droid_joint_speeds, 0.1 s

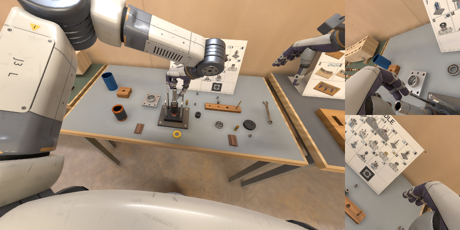R joints 67 57 -31 101 68 -96 19, 570 -347 293, 0 0 -100, 99 17 0, 96, tips 15 -12 123, 21 106 124, 4 106 125, -13 107 122, -28 104 102. L joints 116 6 -113 96 85 -100 125, 532 44 198, -3 16 -99, -71 -70 -10, 39, tips 15 -20 125, 24 -74 125, 7 -74 125, -10 -41 63, -22 -40 57. Torso joints 605. Camera 124 10 549, 61 8 -79, 13 -99 0

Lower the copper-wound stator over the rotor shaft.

[0.00, 0.00, 0.00, 0.00, 0.00, 0.00, 0.00, 0.00, 0.000, 0.000, 0.000, 0.000, 0.000, 0.000, 0.000, 0.000, 0.000, 0.000, 0.000, 0.000, 0.000, 0.000, 0.000, 0.00, 0.00, 0.00, 0.00, 0.00, 0.00, 0.00, 0.60, 0.000, 0.000, 0.000, 0.000, 0.000, 0.000, 0.000, 0.000, 0.000, 0.000, 0.010, 0.006, 0.000, 0.000, 0.000, 0.000]
